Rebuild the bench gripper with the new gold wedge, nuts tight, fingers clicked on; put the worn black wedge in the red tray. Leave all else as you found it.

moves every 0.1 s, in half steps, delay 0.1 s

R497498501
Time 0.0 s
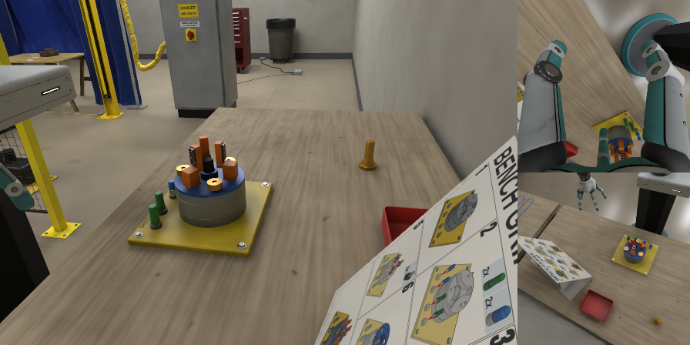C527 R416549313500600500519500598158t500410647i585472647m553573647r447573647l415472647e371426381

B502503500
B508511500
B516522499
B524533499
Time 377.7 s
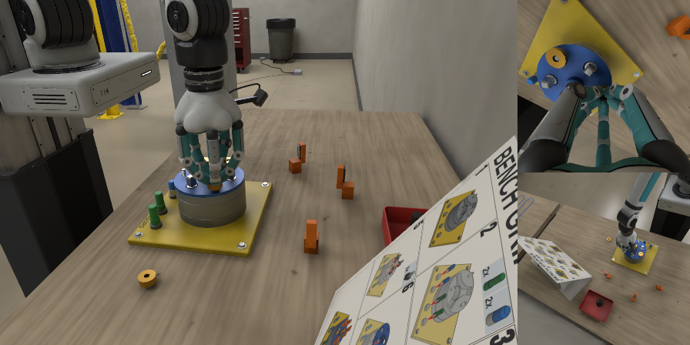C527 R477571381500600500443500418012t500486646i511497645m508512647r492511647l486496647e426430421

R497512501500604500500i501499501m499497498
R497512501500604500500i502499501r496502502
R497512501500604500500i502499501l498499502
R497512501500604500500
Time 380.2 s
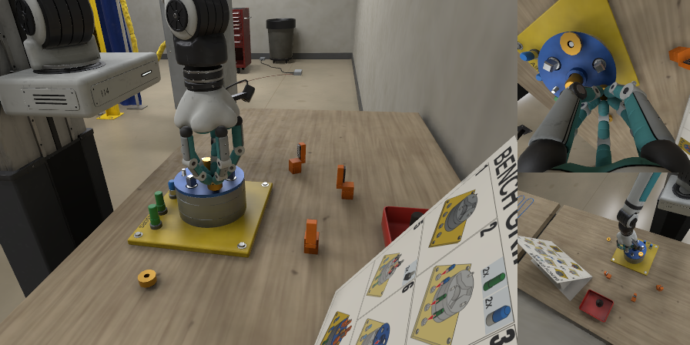C527 R477571381500600500502500400012t500486646i513496646m508511646r492512647l486496647e425429421

R497498501501398498500
R497498501500398500500
R498500499500400500500
R498500499500400500500
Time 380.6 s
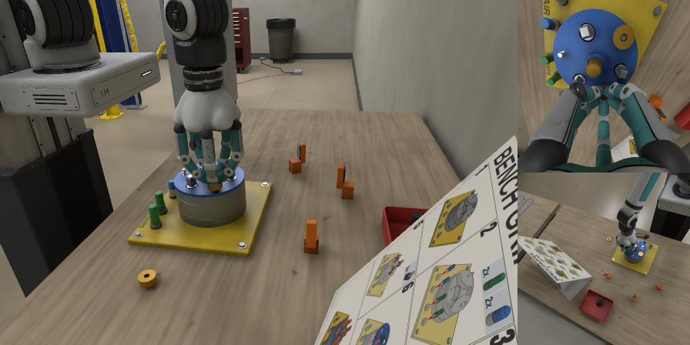C527 R477571381500600500578500438012t500486646i513496646m508511646r492512647l486496647e425429421

R498498499500400500500
R497498501500400500500
R497498501500398500500
R497498501500398500500
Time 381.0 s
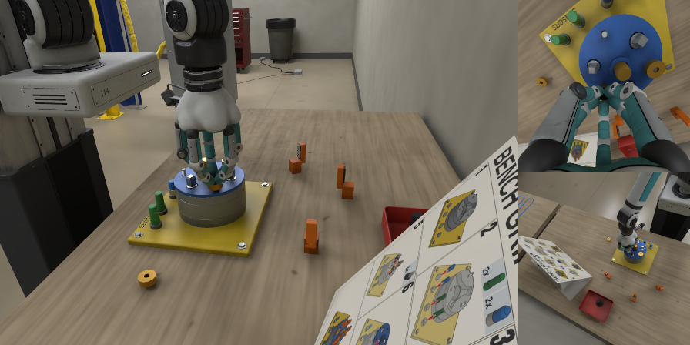C527 R476571381500600500599500511012t500486646i513496646m508511646r492512647l486496647e425429421

R498500499500400500500
R498500499500400500500
R498498499500400500500
R497498501500400500500
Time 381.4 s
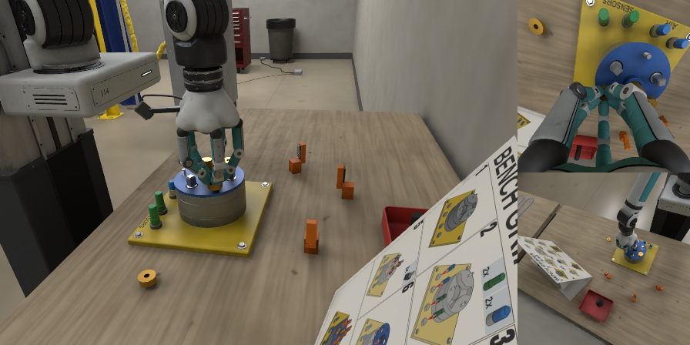C527 R477571381500600500564500577012t500486646i513496646m508511646r492512647l486496647e425429421

R497498501500398500500
R498498499500398500500
R498498499500400500500
R497500501500400500500
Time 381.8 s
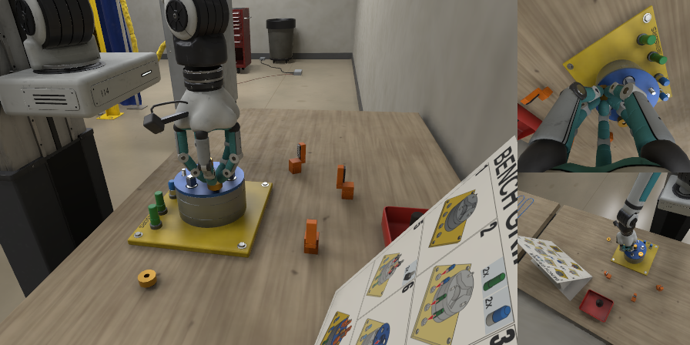C527 R477571381500600500500500600012t500486646i513496646m508511646r492512647l486496647e425429421

R497500501501400498500
R498504499501416498500
R498514499500454500500
R497520501500502500500
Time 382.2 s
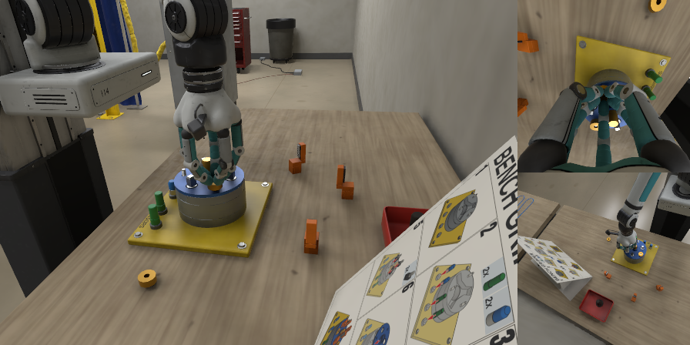C527 R477571381500600500437500578012t500486646i513497646m508512646r491512647l487495646e426430421

R497520501500556500500
R497520501502590501500i500499501m500500501
R497520501502602501500
R497520501501604503500l500499501
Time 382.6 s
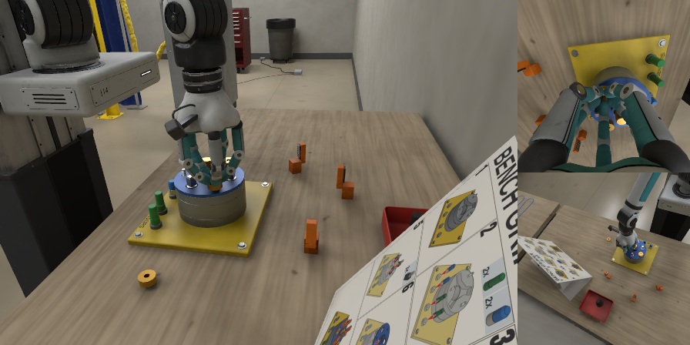C527 R477571381501600500479500598012t500486646i513496646m508511646r492512647l487496646e426430420

R497520501501604503500m500500502
R497520501500604500500i501500502m500501502l500499502
R497520501500604500500i501500502
R498520499502604501500
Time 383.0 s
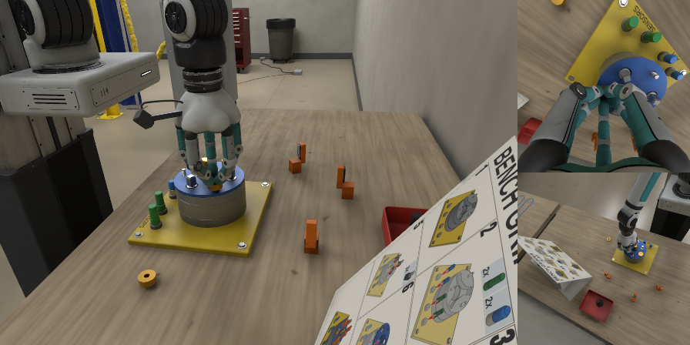C527 R477571381500600500554500584012t500486646i513495646m508510646r492512647l487496646e426430421

R498520499502604501500
R497520501500604500500
R497520501499602502500m499502501
R498520499502602501500i502500501
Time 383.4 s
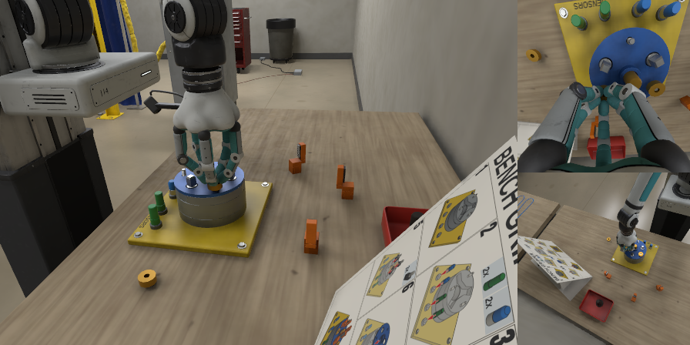C527 R476571381501600499598500522012t500486646i513495647m508510647r492512647l487496647e426430421

R498520499502604501500m500503501
R498520499502604501500l499499501
R497520501500604500500m499503501
R497520501500604500500m499504501l498499501
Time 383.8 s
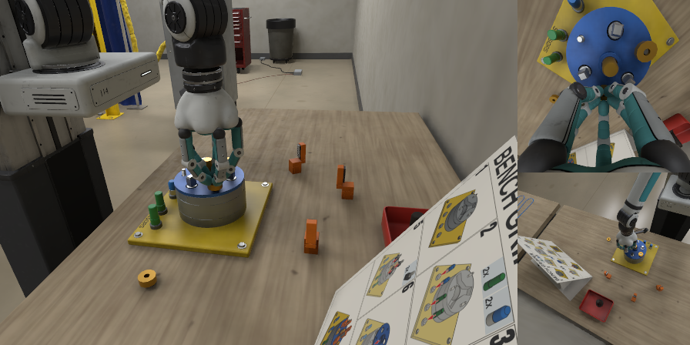C527 R476571381500600500585500447012t500486646i513495647m509510646r492512647l488496647e426430420

R500520500502604501500
R498520499502604501500
R498520499500604500500i503501502
R498518499500604500500i503503502m499505502l499496502
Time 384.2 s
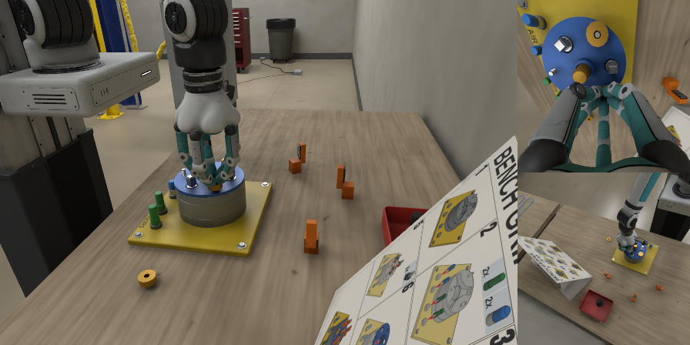C527 R477571381500600500514500401012t500485647i512493646m509510646r492512647l486499646e426430421

R498518499502604501500i504504502
R498518499502604501500l499494502
R498518499500604500500i506505502m498506502l499493502
R497518501499604502500i506505502l499492502
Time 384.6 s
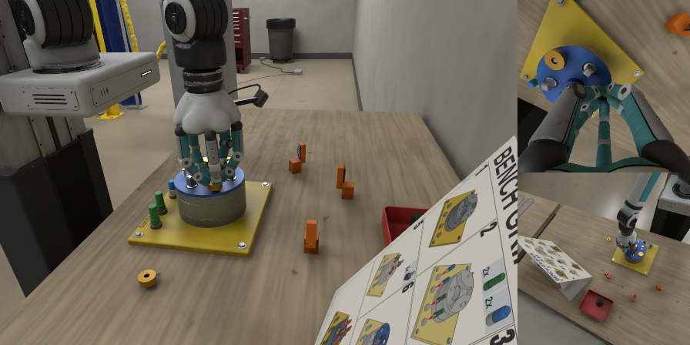C527 R477571381501600500449500414012t500485647i511493646m509509646r492513647l487500646e426430420

R497518501502604501500i507505503m497508503l498491503
R496518500502606501500i507506503l498491503
R495518502502606501500i507505503m498508503r498496499l497490503
R497518503502604501500i504503501m497509503r498496499
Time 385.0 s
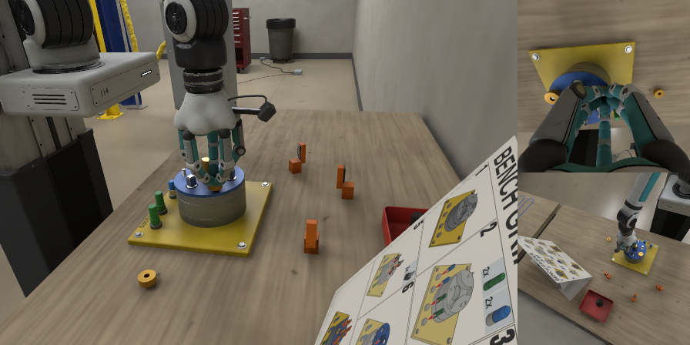C527 R477571381500600500401500485011t500486647i517497649m509508646r492513647l488499646e426430420

R499518504500604500500i497499498m498510503l497489503
R499518502500584500500m498511504r499496499l496489503
R500516500500544500500i496498498m499512504l496488504
Rr500499500l495489504
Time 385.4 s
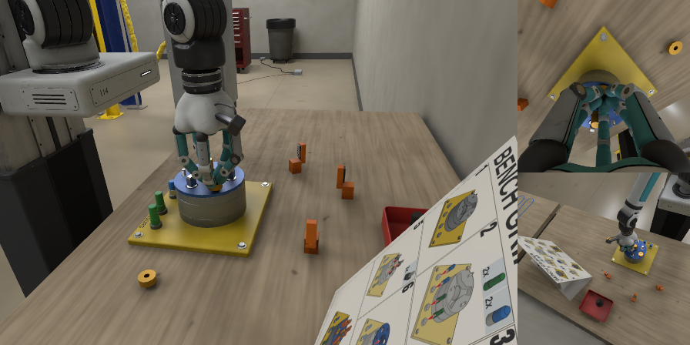C527 R476572381500600500408500540010t500486646i515496647m507509645r492511647l489497645e426430420

Rm500513505
Rl494489505
R501512503t500496501i503499500m503517505r498502500l489488505
R499502502t500492500i506498500m506521504r495506499l485486504
R499486502t500490500i509497500m509525504r492509500l479486504
